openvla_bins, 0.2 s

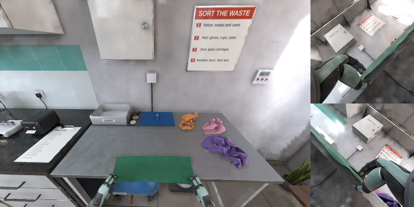R 187 398 516, -18 11 98, -12 -99 9, 26, tips 13 20 105, 18 58 105, 4 58 105. L -205 393 520, 23 12 97, -16 98 -9, 26, tips 13 -20 104, 17 -58 105, 4 -58 105. Base. Head 2 27. Camera 600, 0 -87 -49

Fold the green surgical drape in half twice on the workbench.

128 128 128 128 128 128 78 128 128 128 128 127 128 128 127 128 128 128 127 128 128 128 67 128 125 128 128 131 128 128 131 128 128 128 128 128 128
